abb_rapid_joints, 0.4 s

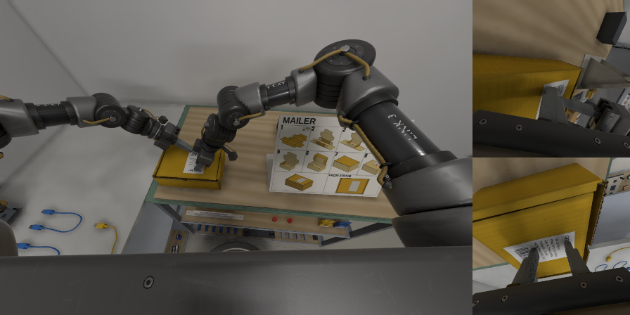R joints 96 -2 -110 97 -42 -3 -77, 460 135 108, 5 47 -88, -100 9 -1, 45. L joints 93 46 -116 97 -29 30 -34, 524 178 110, -7 -73 -68, -6 -67 74, 0. Torso joints 722. Base. Head -1 54. Camera 121 -2 607, 58 -1 -81, -2 -100 0
T_ROB_R: MoveAbsJ [96.4,-1.6,-109.6,97.1,-42.1,-3.4,-76.6], vmax, fine, tool0;
T_ROB_R: g_MoveTo 45.3;
T_ROB_L: MoveAbsJ [92.6,46.1,-115.5,97.3,-29.1,30.3,-34.4], vmax, fine, tool0;
T_ROB_L: g_MoveTo 0.0;
Set_torso [721.5];
Set_base [0.0,0.0,0.0];
Set_head [-1.1,54.5];

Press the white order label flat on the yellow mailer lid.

T_ROB_R: MoveAbsJ [97.8,-1.0,-108.6,97.9,-43.3,-1.5,-75.4], vmax, fine, tool0;
T_ROB_R: g_MoveTo 45.0;
T_ROB_L: MoveAbsJ [92.4,46.0,-115.6,97.0,-29.1,30.0,-34.5], vmax, fine, tool0;
